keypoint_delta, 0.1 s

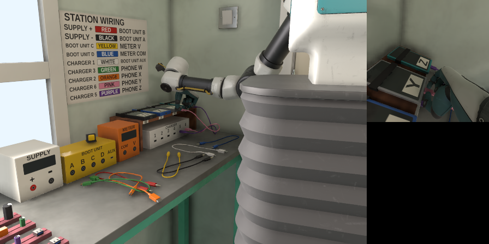R -10 248 1258, -20 96 18, 62 -1 78, 1, tips 15 35 106, 18 57 109, 6 45 63, -10 43 56, -22 42 51. Base. Camera 361, 0 23 97, 100 0 0

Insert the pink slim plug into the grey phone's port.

R500500499496499497502499504t500496500i500503500m500500500r500500500l500500501 B500500500
